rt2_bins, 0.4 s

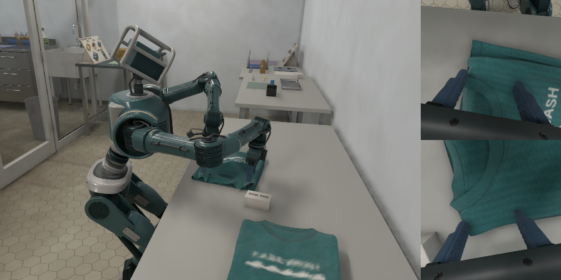R 484 -187 851, -9 3 -100, 36 93 -1, 70. L 310 -119 853, -9 3 -100, 36 93 -1, 70. Base. Camera 233 -1365 1468, 7 93 -37, 100 -6 3

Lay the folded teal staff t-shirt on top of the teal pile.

0 128 129 125 129 129 124 94 128 131 125 130 129 126 94 128 128 128
